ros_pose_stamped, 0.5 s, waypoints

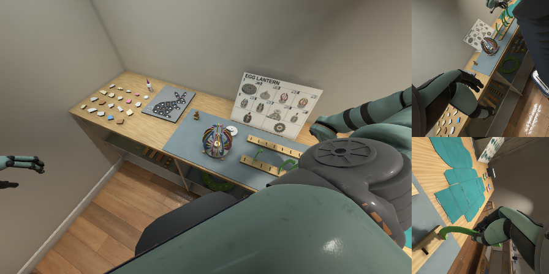R 37 -578 161, -31 29 -90, -75 -66 4, 1, tips 12 33 105, 17 46 106, 3 47 105. L 383 365 335, 0 -2 -100, -34 94 -2, 46, tips 12 -10 104, 18 -69 106, 3 -69 106. Base. Head -25 55. Camera 57 -31 710, 52 -24 -82, -42 -91 0
right_pose: {position: {x: 0.0368, y: -0.5782, z: 0.1612}, orientation: {x: -0.888, y: 0.404, z: 0.207, w: 0.070}}
right_gripper: {position: 0.0011}
right_thumb: {thumb_x: 0.0123, thumb_y: 0.0325, thumb_z: 0.1047}
right_index: {index_x: 0.0174, index_y: 0.0456, index_z: 0.1058}
right_middle: {middle_x: 0.0031, middle_y: 0.0468, middle_z: 0.1051}
left_pose: {position: {x: 0.3826, y: 0.3651, z: 0.3346}, orientation: {x: -0.174, y: 0.985, z: -0.008, w: 0.000}}
left_gripper: {position: 0.0461}
left_thumb: {thumb_x: 0.0124, thumb_y: -0.0101, thumb_z: 0.1045}
left_index: {index_x: 0.0178, index_y: -0.0687, index_z: 0.1057}
left_middle: {middle_x: 0.0029, middle_y: -0.0688, middle_z: 0.1055}
base: {forward: 0.0000, left: 0.0000, turn_left: 0.000}
head: {pan: -0.438, tilt: 0.959}

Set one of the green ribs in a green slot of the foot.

right_pose: {position: {x: 0.0471, y: -0.5653, z: 0.3298}, orientation: {x: -0.764, y: 0.606, z: 0.184, w: 0.120}}
right_gripper: {position: 0.0005}
right_thumb: {thumb_x: 0.0131, thumb_y: 0.0368, thumb_z: 0.1034}
right_index: {index_x: 0.0171, index_y: 0.0429, index_z: 0.1049}
right_middle: {middle_x: 0.0032, middle_y: 0.0460, middle_z: 0.1046}
left_pose: {position: {x: 0.3816, y: 0.3657, z: 0.3347}, orientation: {x: -0.174, y: 0.985, z: -0.009, w: 0.000}}
left_gripper: {position: 0.0463}
left_thumb: {thumb_x: 0.0126, thumb_y: -0.0096, thumb_z: 0.1044}
left_index: {index_x: 0.0177, index_y: -0.0689, index_z: 0.1057}
left_middle: {middle_x: 0.0030, middle_y: -0.0689, middle_z: 0.1055}
